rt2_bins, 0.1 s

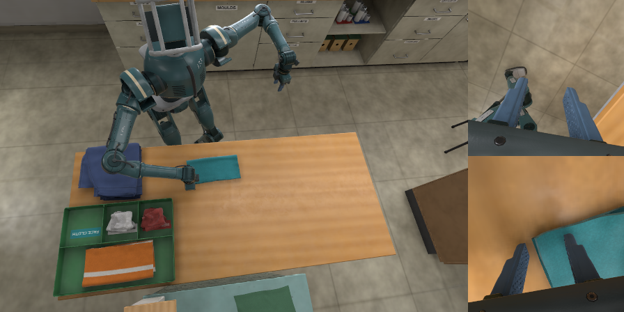R 408 -235 25, -12 9 -99, -83 55 14, 44. L 307 447 175, 1 0 -100, 94 -34 1, 44. Base. Camera 782 -398 1323, -24 30 -92, 64 76 8

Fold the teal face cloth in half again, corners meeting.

0 128 128 130 126 126 127 154 128 128 128 128 128 128 153 128 128 128
